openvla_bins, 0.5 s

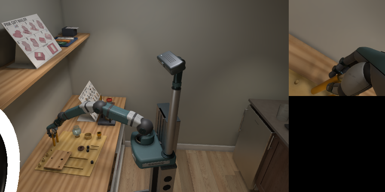R -749 328 1743, -5 88 47, -96 -17 23, 10, tips 15 34 124, 24 58 125, 6 59 125. Base. Camera 1252, 4 -88 -47

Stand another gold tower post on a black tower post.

178 64 115 126 138 133 0 128 131 127 127 127 127 128 126 127 128 128 128
